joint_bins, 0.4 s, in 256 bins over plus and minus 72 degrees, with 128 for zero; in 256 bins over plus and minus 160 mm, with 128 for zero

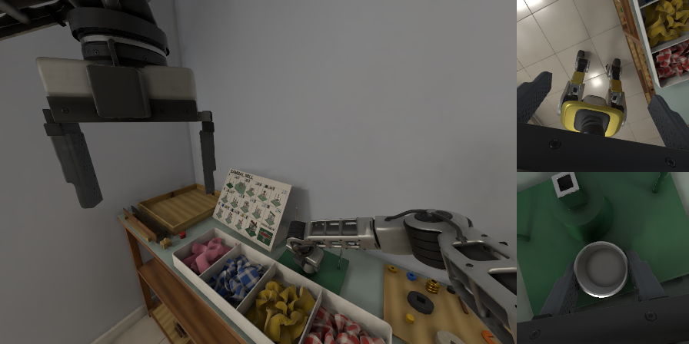R joints 82 42 -108 79 -122 73 110, 550 -350 890, 25 -42 -87, -87 -49 -1, 51. L joints 123 16 -73 86 -56 115 -97, 340 33 1316, 0 0 -100, 0 -100 0, 110. Torso joints 474. Base. Camera 129 -27 1393, 91 -28 -30, -29 -96 0

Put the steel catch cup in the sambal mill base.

127 127 128 128 128 128 129 96 128 128 128 128 128 128 128 255 128 128 128 128
